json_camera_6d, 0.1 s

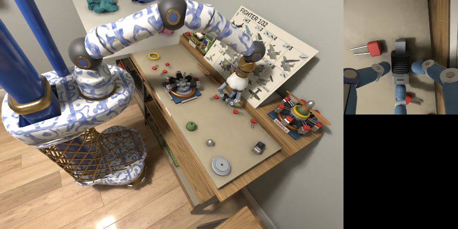R 278 -80 801, -10 60 79, 96 25 -7, 37, tips 0 -26 147, 24 14 147, -23 13 147. Base. Camera 1451, 10 -60 -80
{"arm": {"position": [0.278, -0.080, 0.801], "rotation": [0.243, -0.758, 0.605, 0.965, 0.254, -0.069], "gripper": 0.037, "thumb": [0.000, -0.026, 0.147], "index": [0.024, 0.014, 0.147], "middle": [-0.023, 0.013, 0.147]}, "base": [0.000, 0.000, 0.000]}

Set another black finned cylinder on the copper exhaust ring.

{"arm": {"position": [0.277, -0.077, 0.806], "rotation": [0.243, -0.759, 0.604, 0.965, 0.253, -0.070], "gripper": 0.028, "thumb": [0.000, -0.021, 0.147], "index": [0.020, 0.012, 0.147], "middle": [-0.018, 0.010, 0.147]}, "base": [0.000, 0.000, 0.000]}
